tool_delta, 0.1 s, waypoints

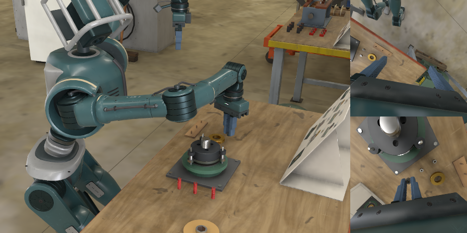R 195 718 1371, -1 100 0, -67 0 74, 12. L 24 527 1747, 0 100 0, 4 0 100, 110. Base. Camera 822, 1 44 90, 100 -2 0

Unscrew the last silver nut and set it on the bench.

R464502565500499509488 L500500501 B500500500
